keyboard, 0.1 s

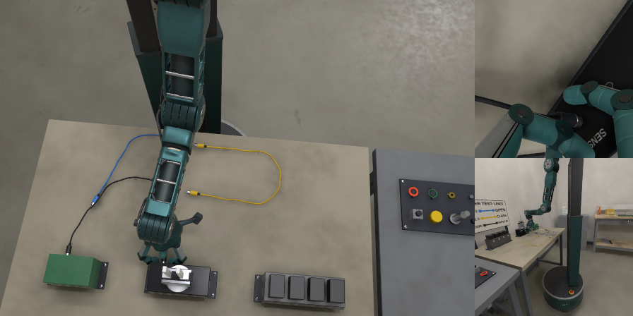R -140 1176 169, -4 91 -40, -7 -40 -91, 30, tips 0 25 98, 18 10 146, -22 13 146. Base. Camera 2020, 4 93 36, 100 -4 0

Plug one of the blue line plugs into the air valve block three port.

> z4 thumb 0 0 5 index 0 -1 2 middle 1 0 2
